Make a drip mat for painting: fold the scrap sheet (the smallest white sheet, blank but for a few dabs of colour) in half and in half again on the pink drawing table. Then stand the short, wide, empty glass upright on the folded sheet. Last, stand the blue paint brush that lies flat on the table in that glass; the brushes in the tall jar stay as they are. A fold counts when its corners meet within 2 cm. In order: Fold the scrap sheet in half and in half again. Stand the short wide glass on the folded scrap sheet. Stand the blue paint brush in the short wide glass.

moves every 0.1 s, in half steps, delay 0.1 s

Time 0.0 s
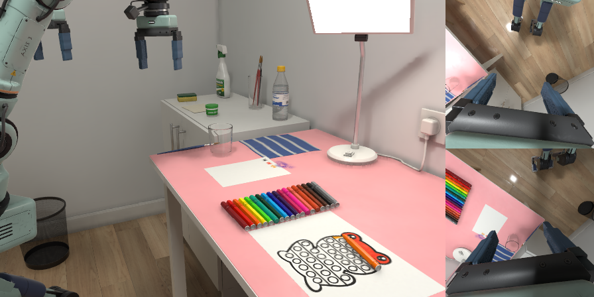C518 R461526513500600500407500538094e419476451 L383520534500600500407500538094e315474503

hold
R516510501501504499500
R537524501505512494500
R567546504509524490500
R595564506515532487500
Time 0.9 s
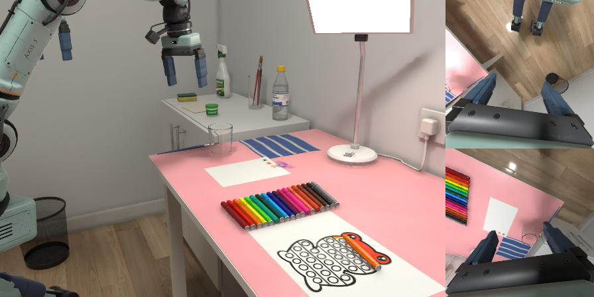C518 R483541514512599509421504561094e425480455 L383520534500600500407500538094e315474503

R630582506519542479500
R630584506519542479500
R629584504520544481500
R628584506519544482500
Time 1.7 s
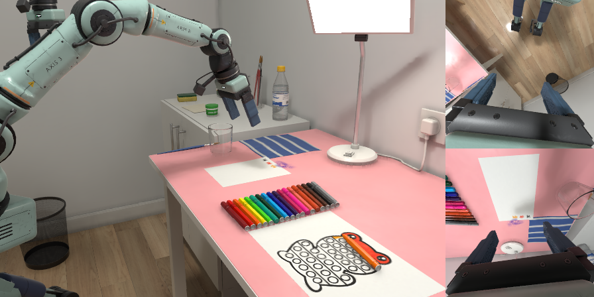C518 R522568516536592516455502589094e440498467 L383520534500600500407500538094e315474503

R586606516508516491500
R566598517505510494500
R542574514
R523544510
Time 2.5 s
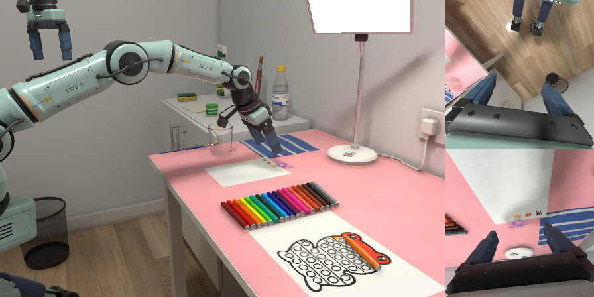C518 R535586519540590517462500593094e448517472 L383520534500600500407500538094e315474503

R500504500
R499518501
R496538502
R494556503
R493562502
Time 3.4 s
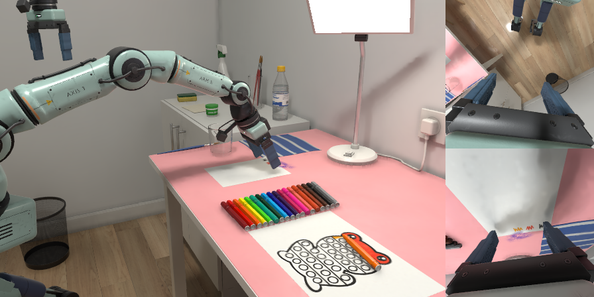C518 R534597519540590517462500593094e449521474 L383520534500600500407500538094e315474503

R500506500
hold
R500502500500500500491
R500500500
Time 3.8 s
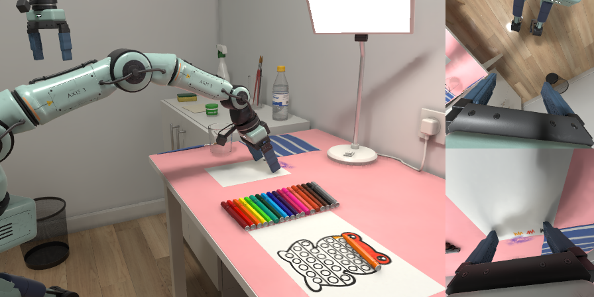C518 R534599519540590517462500593094e449522474 L383520534500600500407500538094e315474503

hold
hold
R500498500500500500490
hold
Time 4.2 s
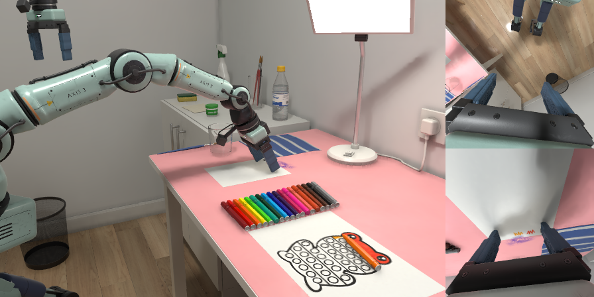C518 R534599519540590517462500593075e449521474 L383520534500600500407500538094e315474503

R500498500500500500491
R500498500
R500494500500500500491
R500492500
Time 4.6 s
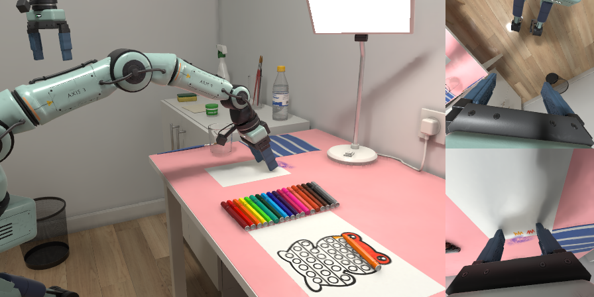C518 R534598519540590517462500593057e449521474 L383520534500600500407500538094e315474503

R500488500500500500490
R500486500
R500484500500500500489
R500480500
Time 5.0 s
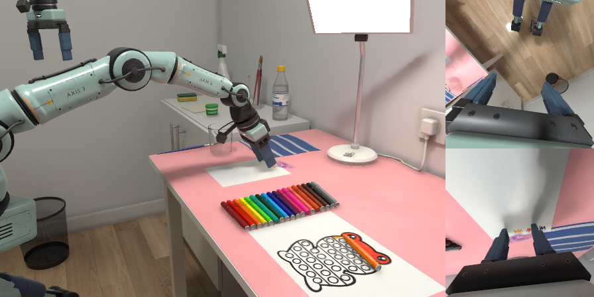C518 R534596519540590517462500593036e449520474 L383520534500600500407500538094e315474503

R500480500500500500488
R500480500
R500482500500500500488
R500484500
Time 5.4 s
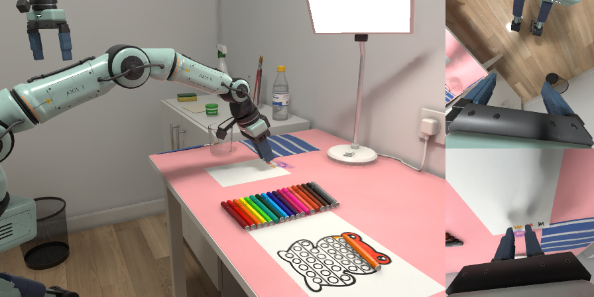C518 R534593519540590517462500593012e448519473 L383520534500600500407500538094e315474503

R500488500
hold
hold
hold
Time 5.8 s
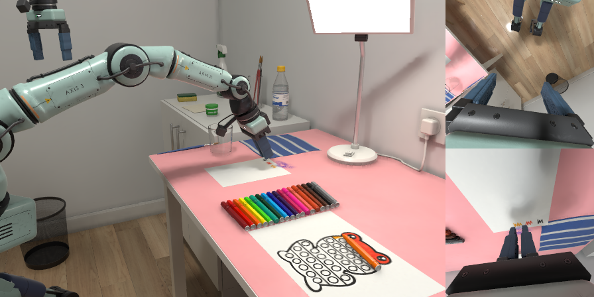C518 R534592519540590517462500593012e448518473 L383520534500600500407500538094e315474503

R500498500500500500488
hold
R500498500
hold
hold
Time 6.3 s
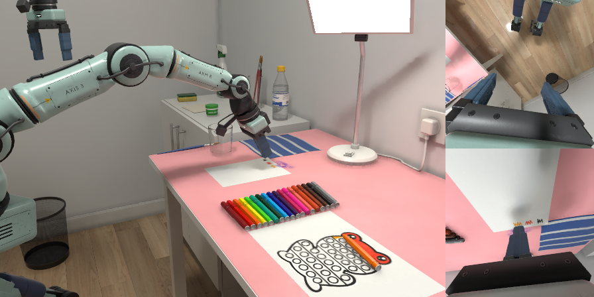C518 R534591519540590517462500593000e448518473 L383520534500600500407500538094e315474503

R500498500
R500498500500500500539
R500494500
R497492500500500500540
R494486497500500500536
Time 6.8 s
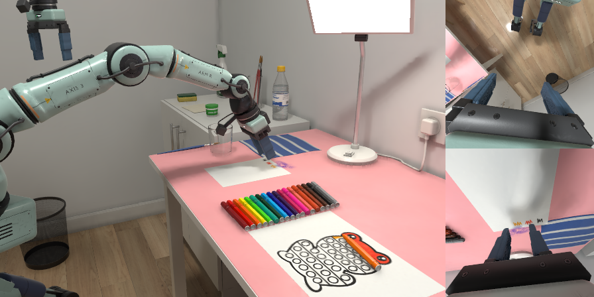C518 R534591519540590517462500593055e448518473 L383520534500600500407500538094e315474503

R478480491497500503539
R452468481496500507500
R427468471494500519500
R408476462487500532500
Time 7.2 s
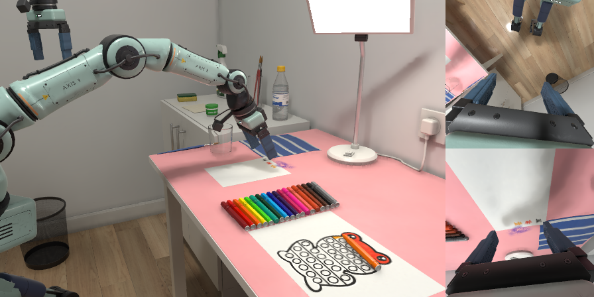C518 R528587517538591515462500593094e445510471 L383520534500600500407500538094e315474503

R399490456483500542500
R393498457481500548500
R396502456481500548500
R399502459481500545500
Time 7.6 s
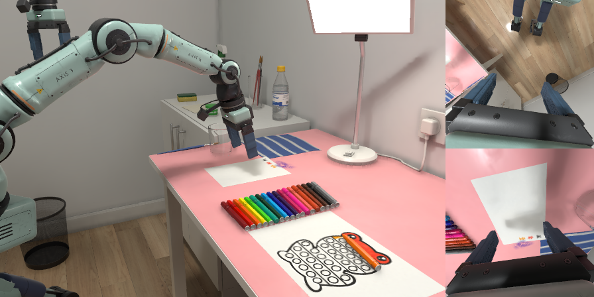C518 R513586510516598507462500593094e443504469 L383520534500600500407500538094e315474503

R419500467483500536500
R448500480
hold
hold
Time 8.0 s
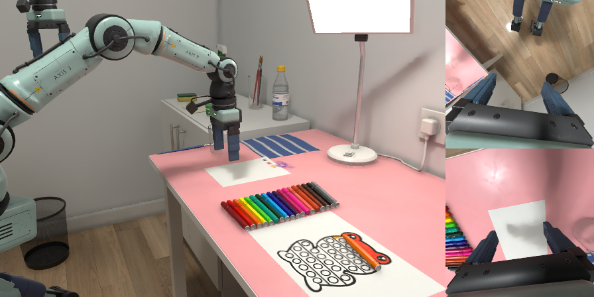C518 R503586506501600500462501593094e442503468 L383520534500600500407500538094e315474503

R499500499500500503500
hold
hold
hold
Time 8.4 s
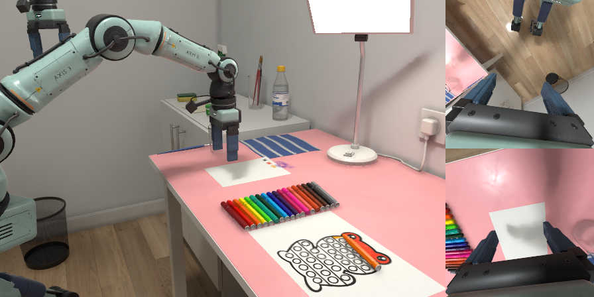C518 R503586506500600500462500593094e442503468 L383520534500600500407500538094e315474503

R501520493500494500500
R504540487500488500500
R506562481500482500500
R508568483500482500500
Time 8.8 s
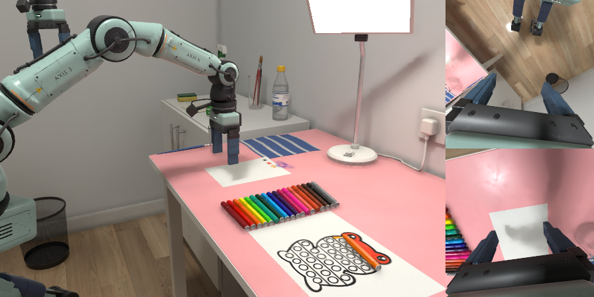C518 R503590505500600500458500591094e443504468 L383520534500600500407500538094e315474503

R506564487500486500500
R502552491
R500534497
R501516499
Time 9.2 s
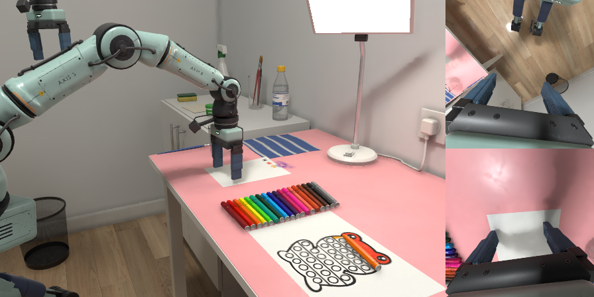C518 R504599503500600500452500588094e446508468 L383520534500600500407500538094e315474503

hold
hold
hold
R500500500500500500491
hold
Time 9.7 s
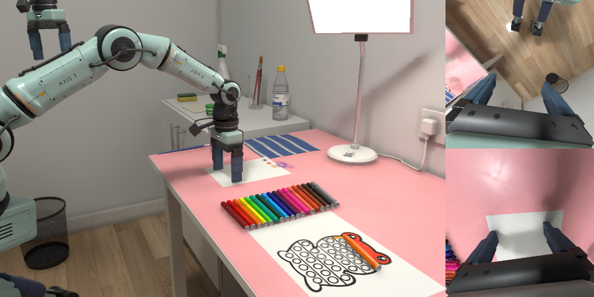C518 R504600503500600500452500588094e446508469 L383520534500600500407500538094e315474503

hold
hold
R500500500500500500490
hold
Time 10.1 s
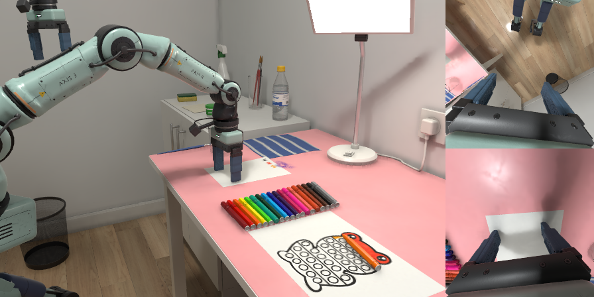C518 R504600503500600500452500588075e446508469 L383520534500600500407500538094e315474503

hold
hold
R500498500500500500491
R500496500
R500494500500500500491
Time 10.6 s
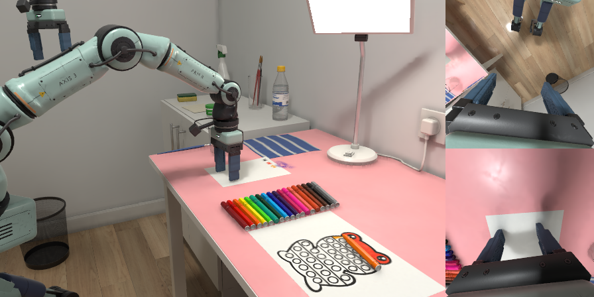C518 R504600503500600500452500588066e446508469 L383520534500600500407500538094e315474503

R500490500
R500488500500500500490
R500484500
R500482500500500500489
